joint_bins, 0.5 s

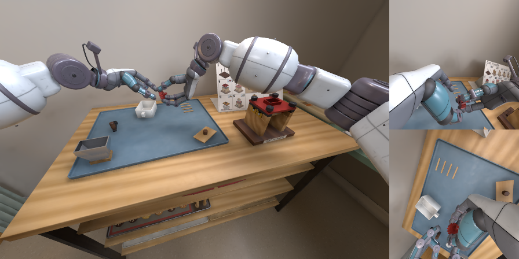R joints 124 36 -76 95 106 -68 142, 801 64 172, 0 97 -26, 14 -26 -96, 26, tips 21 31 153, 34 77 155, 9 80 154. L joints 124 59 -80 109 88 -36 70, 802 108 186, 0 -80 -60, -100 0 0, 36, tips 21 -19 153, 21 -96 155, 9 -54 93. Torso joints 279. Camera 264 -9 400, 78 -8 -62, -11 -99 0

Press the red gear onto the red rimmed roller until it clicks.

127 128 128 128 128 129 127 25 129 129 128 128 128 128 128 128 128 128 134 130 124 143 126 112 77 128 128 128 128 128 128 128 128 128 130
